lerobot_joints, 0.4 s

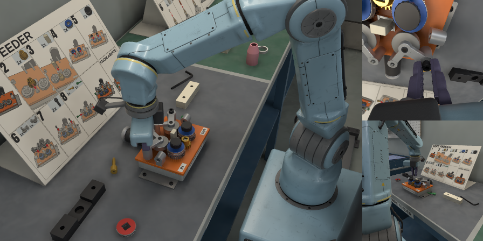R joints -67 14 -40 107 -11 74 157, 409 236 87, 0 0 -100, -43 90 0, 12. Torso joints 356. Camera 63 773 698, 33 -68 -66, -91 -41 -3
{"j1.pos": -67.0, "j2.pos": 14.1, "j3.pos": -39.7, "j4.pos": 106.5, "j5.pos": -10.6, "j6.pos": 74.3, "j7.pos": 157.1, "grip.pos": 16, "t1.pos": 355.7}

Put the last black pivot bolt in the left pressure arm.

{"j1.pos": -67.0, "j2.pos": 14.1, "j3.pos": -39.7, "j4.pos": 106.5, "j5.pos": -10.6, "j6.pos": 74.3, "j7.pos": 157.2, "grip.pos": 37, "t1.pos": 355.7}
